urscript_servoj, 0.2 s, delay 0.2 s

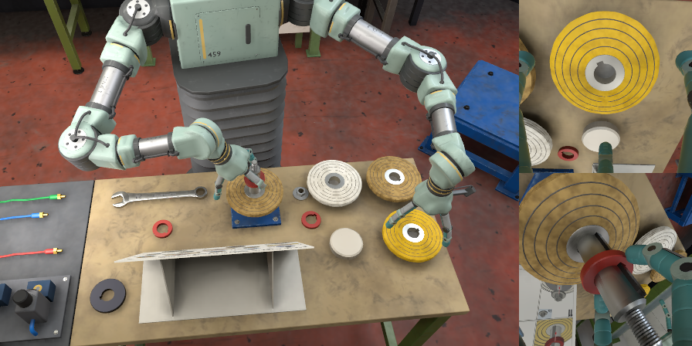R joints 70 33 -78 119 -122 81 145, 398 4 943, -5 51 -86, -7 86 51, 103, tips 0 -111 128, 31 13 145, -31 13 145. L joints 80 45 -84 61 -128 102 10, 597 409 913, 1 0 -100, 90 44 1, 142, tips 0 82 147, 71 -41 146, -72 -41 147. Torso joints 398. Base. Camera 1101 -131 1936, -58 13 -80, 21 98 0
servoj([1.2143, 0.5681, -1.3670, 2.0820, -2.1287, 1.4120, 2.5309]) # right
rq_move(69) # right
set_thumb([0.000, -0.111, 0.128]) # right
set_index([0.031, 0.013, 0.145]) # right
set_middle([-0.031, 0.013, 0.145]) # right
servoj([1.3982, 0.7871, -1.4698, 1.0636, -2.2259, 1.7866, 0.1775]) # left
rq_move(0) # left
set_thumb([0.000, 0.082, 0.147]) # left
set_index([0.071, -0.041, 0.146]) # left
set_middle([-0.072, -0.041, 0.147]) # left
set_torso([0.398])
set_base([0.000, 0.000, 0.0000])

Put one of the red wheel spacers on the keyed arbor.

servoj([1.1353, 0.5711, -1.3969, 2.0469, -2.1808, 1.3555, 2.5051]) # right
rq_move(96) # right
set_thumb([0.000, -0.115, 0.123]) # right
set_index([0.009, 0.007, 0.137]) # right
set_middle([-0.009, 0.010, 0.138]) # right
set_thumb([0.000, 0.081, 0.146]) # left
set_index([0.071, -0.041, 0.147]) # left
set_middle([-0.071, -0.041, 0.147]) # left
set_base([0.000, 0.000, -0.0001])
